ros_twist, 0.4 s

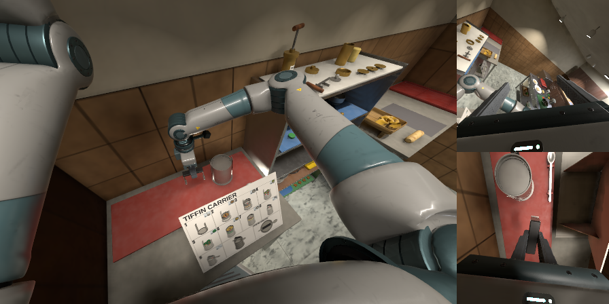R 545 30 240, 0 0 -100, -100 -6 0, 24. L 342 -87 990, -23 -94 -24, -63 -5 77, 128. Head -15 48. Camera 134 -21 807, 64 -17 -75, -26 -97 0

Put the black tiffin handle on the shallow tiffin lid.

right_twist: {linear: {x: 0.090, y: -0.150, z: 0.006}, angular: {x: 0.01, y: 0.00, z: 0.02}}
right_gripper: {position: 0.018}
left_twist: {linear: {x: 0.000, y: 0.000, z: 0.000}, angular: {x: 0.00, y: 0.00, z: 0.00}}
left_gripper: {position: 0.128}
head: {pan: 0.00, tilt: 0.00}
